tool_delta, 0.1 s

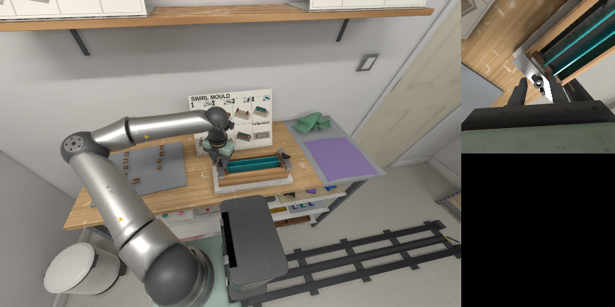R -45 535 427, 0 100 0, 90 0 -44, 40. Base. Head -100 48. Camera 1526, 0 74 67, 100 0 0

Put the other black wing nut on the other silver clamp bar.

R500500501500500500513 B500500500 E500500
